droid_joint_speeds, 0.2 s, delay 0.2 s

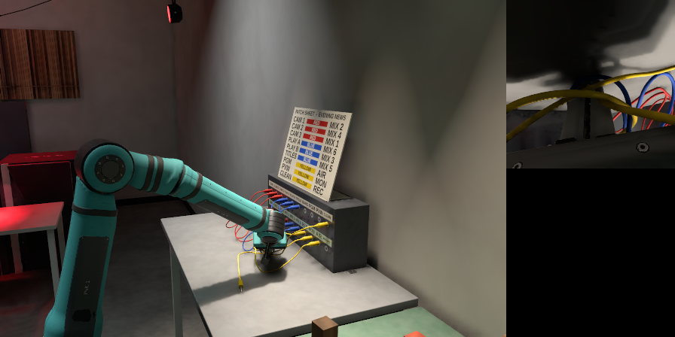R joints -23 8 114 60 47 -97, 654 410 17, 10 73 -67, -99 14 0, 3. Camera 386 -944 604, 15 97 -20, 99 -16 -1

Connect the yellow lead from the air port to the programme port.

[0.09, -0.08, 0.02, -0.06, 0.10, 0.02, 1.00]
